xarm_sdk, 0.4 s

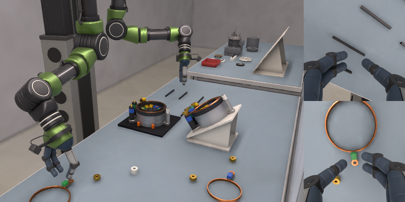R 133 -546 858, 0 0 -100, -97 25 0, 26, tips 0 -22 146, 12 21 147, -12 22 147. L 362 258 892, 0 0 -100, 22 -98 0, 26, tips 0 22 146, 12 -21 147, -12 -21 147. Base. Camera 548 -1153 1365, -22 90 -38, 97 24 0
right.set_servo_cartesian([133.4, -546.4, 858.2, 180.0, 0.1, -104.4])
right.set_gripper_position(176)
right.move_thumb(0.0, -21.8, 145.7)
right.move_index(11.5, 21.1, 146.7)
right.move_middle(-11.5, 21.6, 147.0)
left.set_servo_cartesian([362.0, 258.3, 892.5, 179.9, 0.0, 12.6])
left.set_gripper_position(174)
left.move_thumb(0.0, 22.1, 145.5)
left.move_index(11.5, -20.8, 146.7)
left.move_middle(-11.5, -20.6, 146.6)
base.move(0.0, 0.0, 0.0)

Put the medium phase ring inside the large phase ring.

right.set_servo_cartesian([134.7, -545.7, 835.6, 180.0, 0.0, -104.3])
right.set_gripper_position(177)
right.move_thumb(0.0, -21.6, 145.6)
right.move_index(11.5, 21.2, 146.6)
right.move_middle(-11.5, 21.5, 147.1)
left.set_servo_cartesian([361.9, 258.1, 892.5, 179.9, 0.0, 12.6])
left.set_gripper_position(173)
left.move_index(11.5, -20.9, 147.1)
left.move_middle(-11.5, -20.7, 147.2)
base.move(0.1, 0.0, 0.0)
